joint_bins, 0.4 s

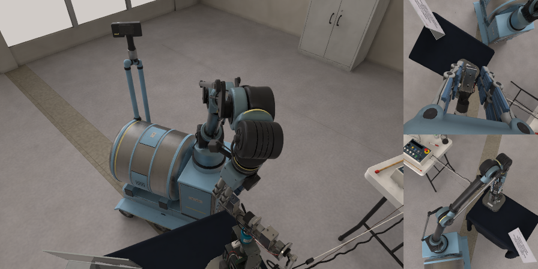R joints 63 29 57 -8 102 -36, 530 -604 1247, -23 12 -97, 46 89 0, 41. Camera 636 -1049 1888, -27 67 -69, 93 38 0

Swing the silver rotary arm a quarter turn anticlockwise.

127 125 139 128 128 129 80
